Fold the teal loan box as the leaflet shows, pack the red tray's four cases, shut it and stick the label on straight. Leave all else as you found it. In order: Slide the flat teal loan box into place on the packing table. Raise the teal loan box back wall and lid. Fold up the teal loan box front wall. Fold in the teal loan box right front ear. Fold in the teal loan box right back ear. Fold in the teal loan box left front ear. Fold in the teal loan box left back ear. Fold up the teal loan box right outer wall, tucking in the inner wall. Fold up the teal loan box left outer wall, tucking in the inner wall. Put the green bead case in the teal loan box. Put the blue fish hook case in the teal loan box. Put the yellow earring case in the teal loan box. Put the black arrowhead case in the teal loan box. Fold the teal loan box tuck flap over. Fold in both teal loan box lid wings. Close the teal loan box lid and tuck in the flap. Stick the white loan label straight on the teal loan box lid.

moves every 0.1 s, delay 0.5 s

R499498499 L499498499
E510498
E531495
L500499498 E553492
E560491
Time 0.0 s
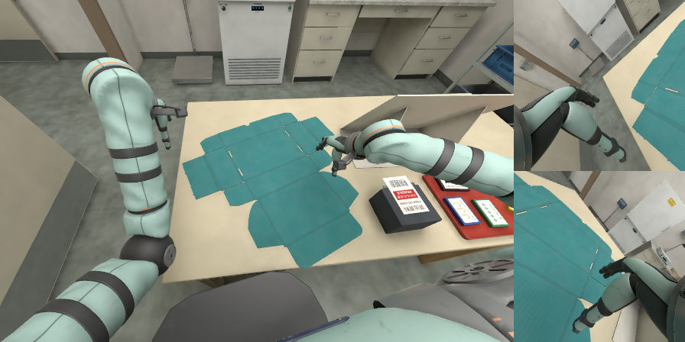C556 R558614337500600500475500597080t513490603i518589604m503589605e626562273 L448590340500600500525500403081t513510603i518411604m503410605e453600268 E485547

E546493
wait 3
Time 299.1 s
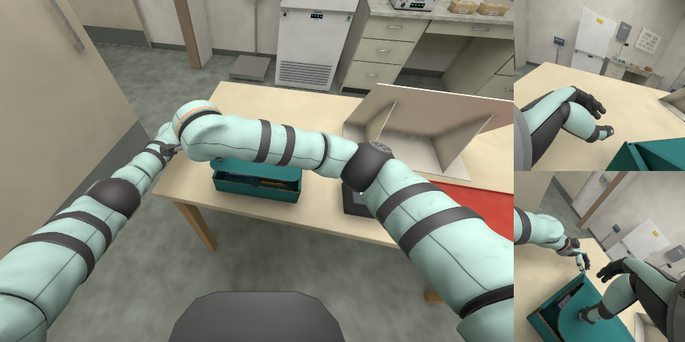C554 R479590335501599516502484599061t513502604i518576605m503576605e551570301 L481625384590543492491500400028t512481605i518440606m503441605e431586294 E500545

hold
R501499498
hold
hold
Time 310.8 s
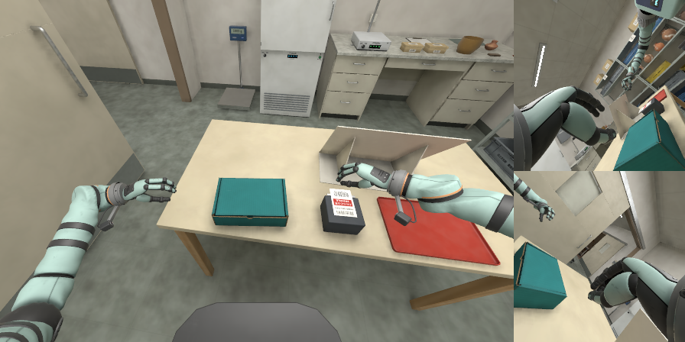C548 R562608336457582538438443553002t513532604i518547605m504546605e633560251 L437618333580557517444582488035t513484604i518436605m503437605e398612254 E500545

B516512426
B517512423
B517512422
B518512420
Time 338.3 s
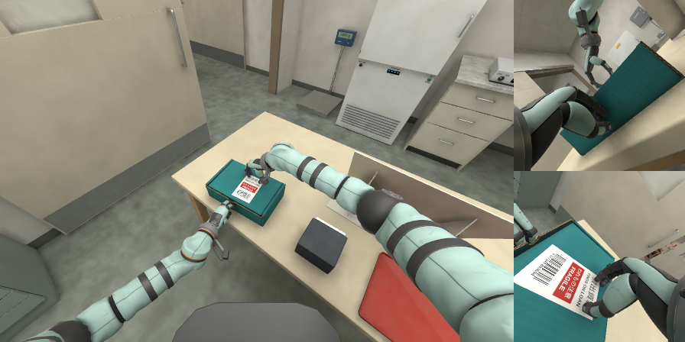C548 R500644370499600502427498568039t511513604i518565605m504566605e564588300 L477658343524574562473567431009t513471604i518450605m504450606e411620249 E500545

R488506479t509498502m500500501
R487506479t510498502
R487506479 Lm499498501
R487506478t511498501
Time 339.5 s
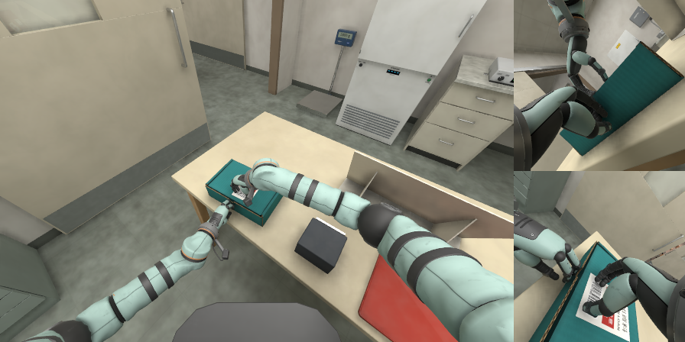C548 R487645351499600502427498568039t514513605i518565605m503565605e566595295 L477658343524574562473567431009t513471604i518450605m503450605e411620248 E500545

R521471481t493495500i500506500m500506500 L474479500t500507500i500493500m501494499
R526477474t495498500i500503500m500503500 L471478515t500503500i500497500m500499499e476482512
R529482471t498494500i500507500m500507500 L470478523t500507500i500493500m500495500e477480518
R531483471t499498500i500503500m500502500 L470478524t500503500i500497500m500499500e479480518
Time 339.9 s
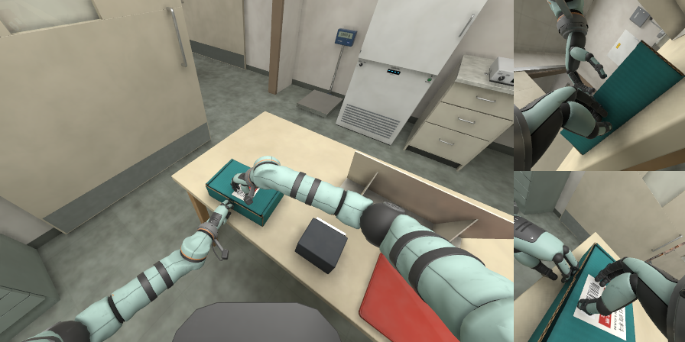C548 R489639351499600502427498568042t520511605i518566605m503566605e570593295 L475656341524575562473567431014t513473604i518448605m503446606e408619246 E500545

R531483471t500493500i500507500m500507500 L470478524t500507500i500493500m500493500e481480516
R531482470t500497500i500502500m500502500 L470478523t500502500i500498500m500498500e483479515
R531482470t500493500i500507500m500507500 L470478522t500507500i500494500m500494500e484479515
R528484472t500489499i500510500m500511500e531486487 L472479521t500511500i500490500m500490500e487481513
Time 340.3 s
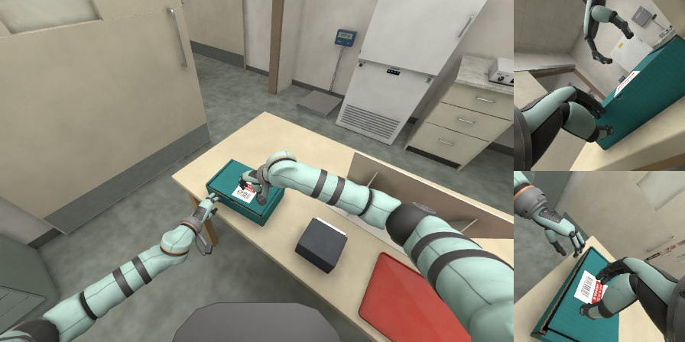C548 R500629341498600503427497568051t513508605i518571605m503571605e584592292 L462647346524574562473567431023t513478604i518443605m503442605e397612250 E500545

R517490482t500488498m500513500 L483486513t500515500i500485500m500485500e493488508
R506496494i500507499 Lt500517500i500483500m500483500e498496503
Rt500496499 L499499500t500518499i500483499m500483500
R500499499 Li500488499m500487500
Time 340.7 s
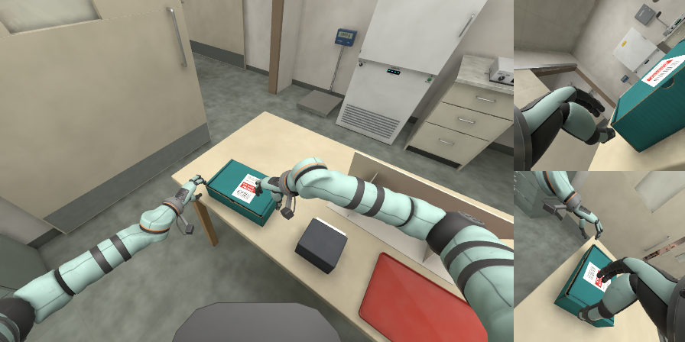C548 R513621328498600503427496568062t513502605i518577605m503577605e600589285 L449638357524574562473567431034t513484605i518437605m504437605e389602257 E500545

hold
hold
hold
Lt500501500
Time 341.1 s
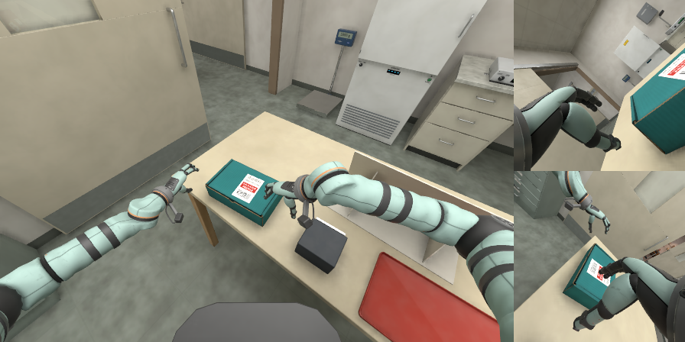C548 R518619324498600502427497568080t513490603i518588605m503589605e605586283 L444635361524574562473567431075t512504605i518417605m503417606e387599259 E500545

hold
hold
hold
hold
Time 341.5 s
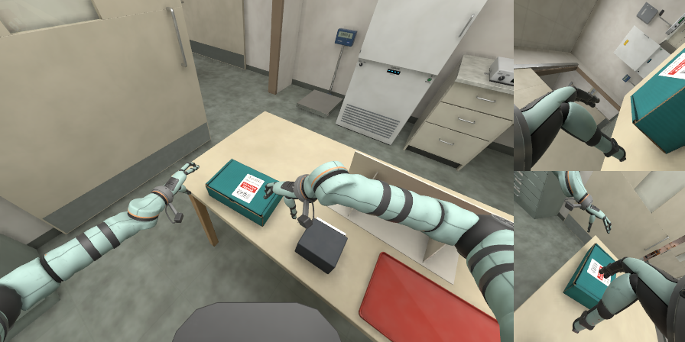C548 R518619323498600502427497568080t513490603i518588605m503590605e605586283 L444635361524574562473567431081t512510603i518412605m503410606e387599259 E500545

hold
hold
hold
hold
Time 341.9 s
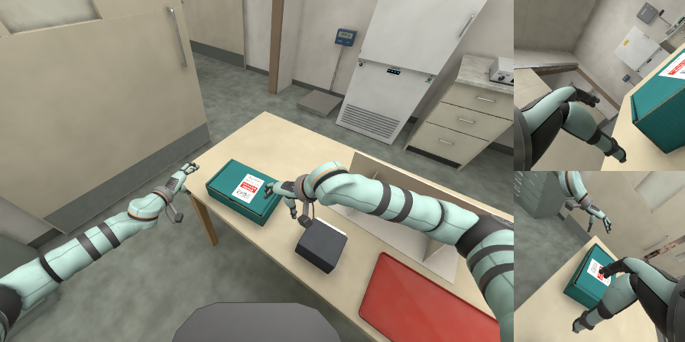C548 R518619323498600502427497568080t513490603i518588605m503590605e605586283 L444635361524574562473567431081t512511603i518412605m503410606e387599259 E500545

hold
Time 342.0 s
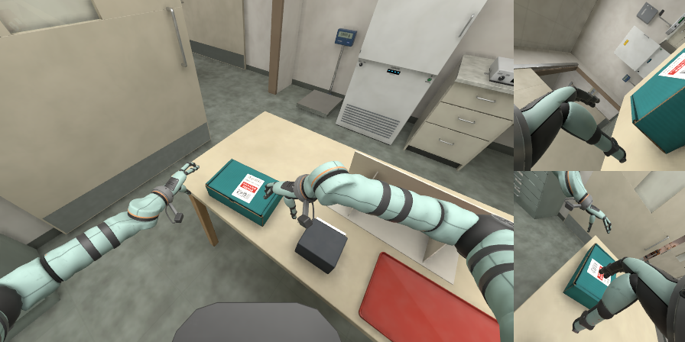C548 R518619323498600502427497568080t513490603i518588605m503590605e605586283 L444635361524574562473567431081t512511603i518412605m503410606e387599259 E500545

hold
hold
hold
hold
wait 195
done
